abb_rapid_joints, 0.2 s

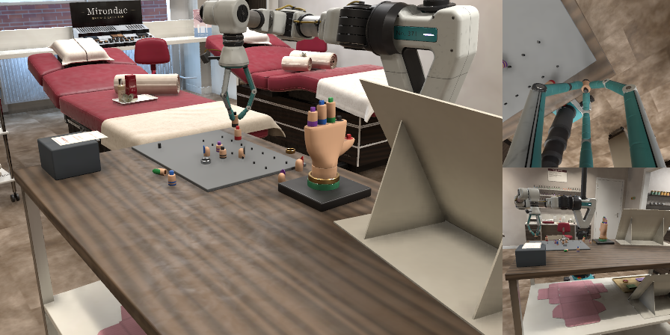R joints 105 110 -90 124 -88 99 -9, 280 -461 914, 0 0 -100, -92 -39 0, 14, tips 0 -14 198, 11 7 198, -11 6 198. Torso joints 279. Base. Camera 1196 757 1285, -59 -74 -33, -78 63 -2
MoveAbsJ [104.7,110.4,-89.7,124.3,-87.9,99.0,-9.3], vmax, fine, tool0;
g_MoveTo 13.8;
Set_thumb [0.0,-14.1,197.7];
Set_index [11.4,6.8,197.8];
Set_middle [-10.7,6.3,197.8];
Set_torso [279.3];
Set_base [0.0,0.0,0.0];

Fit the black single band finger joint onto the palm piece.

MoveAbsJ [108.7,108.9,-87.7,123.2,-85.6,104.7,-9.0], vmax, fine, tool0;
g_MoveTo 0.0;
Set_thumb [0.0,-2.8,194.3];
Set_index [-3.4,-2.2,192.0];
Set_middle [3.6,-2.6,192.2];
Set_torso [281.9];
Set_base [0.0,0.1,0.0];
